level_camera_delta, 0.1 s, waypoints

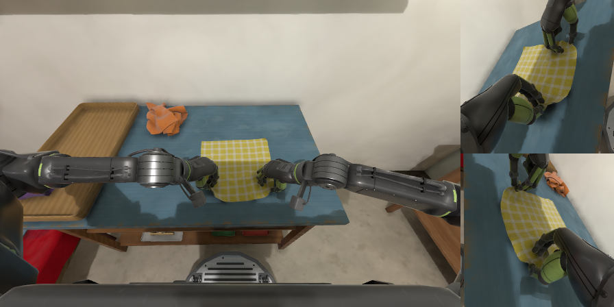R 129 517 271, -4 100 4, -75 -5 65, 23, tips 15 30 122, 23 67 124, 6 68 123, -10 40 61, -21 40 55. L -70 488 260, 0 100 0, -66 0 -75, 0, tips 16 -42 123, 24 -55 125, 6 -55 124, -10 -43 56, -22 -42 51. Base. Head 0 51. Camera 1292, 0 78 62, 100 0 0

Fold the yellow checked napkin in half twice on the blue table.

R498502502501500501495t500502500i500497500m500497500r500500498l500500499 L500501500500500500501t500491497i499504499m500503499r501501500l501501501 B500500500 E500500
